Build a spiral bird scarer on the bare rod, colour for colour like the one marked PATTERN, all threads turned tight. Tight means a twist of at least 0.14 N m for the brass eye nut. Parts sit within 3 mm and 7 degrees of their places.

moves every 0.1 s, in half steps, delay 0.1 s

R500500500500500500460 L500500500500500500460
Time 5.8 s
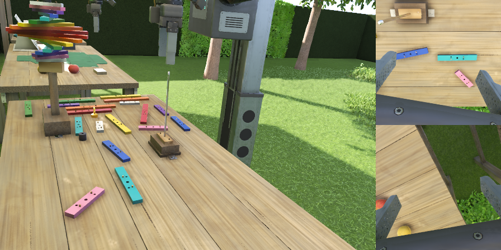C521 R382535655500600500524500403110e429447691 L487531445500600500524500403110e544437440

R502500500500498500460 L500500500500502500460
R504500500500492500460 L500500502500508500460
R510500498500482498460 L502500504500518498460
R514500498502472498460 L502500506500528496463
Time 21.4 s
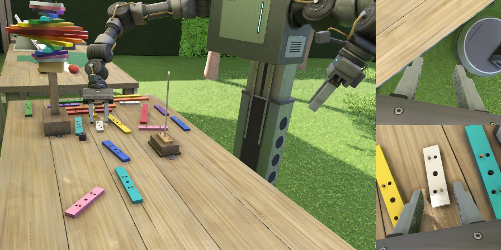C521 R425604511521574436405500469028e425513603 L579549426461591516537500593042e665472431

hold
hold
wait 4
R500490500
R500478500
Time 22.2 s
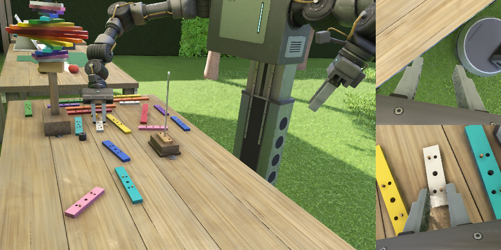C521 R425604511521574436405500469023e425513603 L579549426461591516537500593042e665472431

R502458502500498500500
R506438504500494500500
R520416508500490500500e492440522
R538400512500486500500
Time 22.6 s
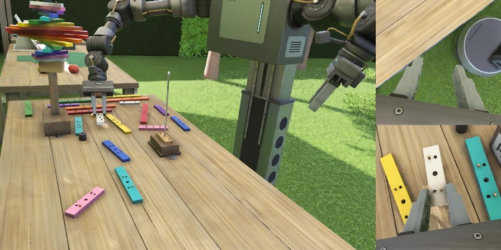C521 R426592512523574437406500466023e424505607 L579549426461591516537500593042e665472431

R558390516502482500500
R574386516502480498500
R584388508500480498500
R590392500500482498500
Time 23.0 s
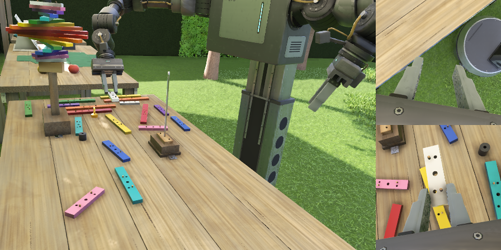C521 R440570514530574440411500455023e424492613 L579549426461591516537500593042e665472431

R594398484500482500500
R594400466500480500500e498444462
R588410442500480500500e498442428
R582418422502480498500e501444402
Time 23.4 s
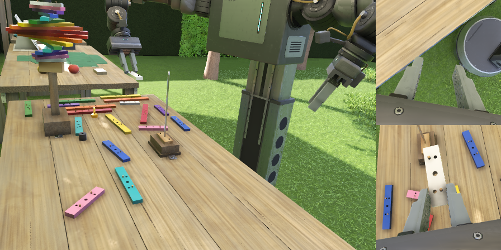C521 R458550508537574445417499444023e424481607 L579548427461591516537500593042e665472431

R573430404500480498500e507452384
R563442392500480500500
R553458390500482500500
R547472394498484500500
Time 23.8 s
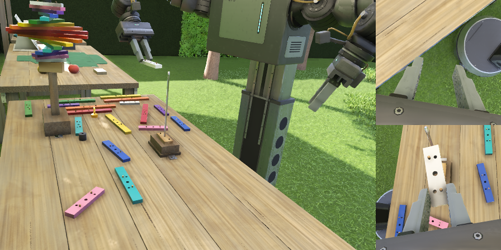C521 R471538488545575451426500433023e426473583 L579549426461591516537500593042e665472431

R542486412498488500500
R536496432498490500500
R528500458
R520502476500496500500
